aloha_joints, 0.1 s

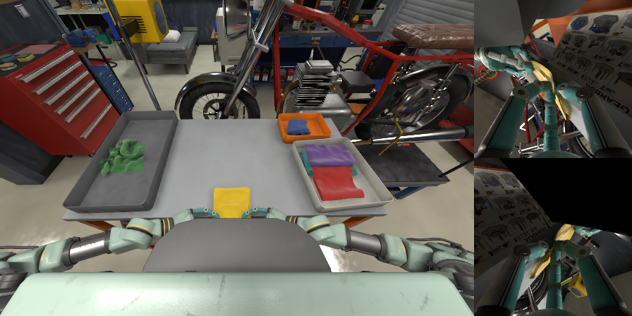R joints 16 53 -71 131 32 -26 13, 281 -35 891, 29 84 -47, 15 44 88, 0, tips 0 -9 148, 5 6 147, -4 7 148. L joints 11 60 -66 132 34 -19 7, 279 80 894, 32 -83 -46, -17 43 -89, 1, tips 0 9 148, 8 -6 147, -2 -7 147. Torso joints 458. Base. Head 0 52. Camera 98 0 1487, 61 0 -79, 0 -100 0
[0.199, 1.048, -1.159, 2.299, 0.601, -0.329, 0.126, 0.01, 0.000, 0.009, 0.148, 0.008, -0.006, 0.147, -0.002, -0.007, 0.147, 0.284, 0.923, -1.235, 2.293, 0.562, -0.459, 0.222, 0.00, 0.000, -0.009, 0.148, 0.005, 0.006, 0.147, -0.004, 0.007, 0.148, 0.458, 0.000, 0.000, 0.000, 0.000, 0.907]

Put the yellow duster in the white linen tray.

[0.343, 1.073, -1.264, 2.307, 0.738, -0.341, 0.116, 0.06, 0.000, -0.009, 0.138, -0.010, 0.006, 0.135, 0.014, 0.008, 0.133, 0.406, 0.943, -1.311, 2.297, 0.695, -0.464, 0.221, 0.08, 0.000, 0.010, 0.138, -0.013, -0.008, 0.134, 0.014, -0.008, 0.133, 0.458, 0.000, 0.000, 0.000, -0.001, 0.907]
